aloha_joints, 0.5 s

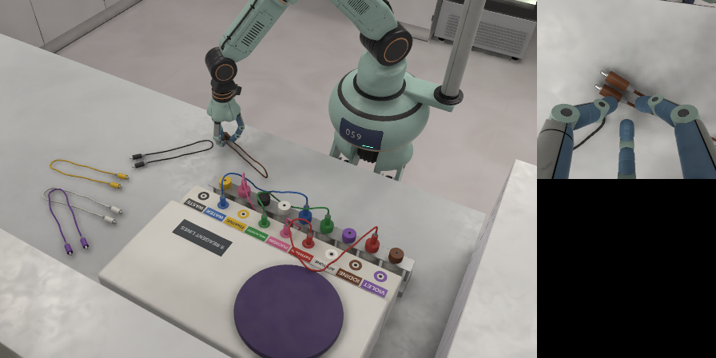R joints 37 33 102 5 41 -108, 392 -310 29, 0 -1 -100, 40 92 -1, 25, tips 0 -20 147, 18 10 147, -17 11 147. Torso joints 298. Base. Camera 1360 392 1027, -62 -35 -70, -50 86 1
[0.652, 0.574, 1.772, 0.092, 0.708, -1.880, 0.17, 0.000, -0.020, 0.147, 0.018, 0.010, 0.147, -0.017, 0.011, 0.147, 0.298, 0.000, 0.000, 0.000]

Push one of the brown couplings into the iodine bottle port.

[0.648, 0.556, 1.775, 0.093, 0.723, -1.876, 0.26, 0.000, -0.032, 0.147, 0.028, 0.016, 0.147, -0.027, 0.016, 0.147, 0.298, 0.000, 0.000, 0.000]
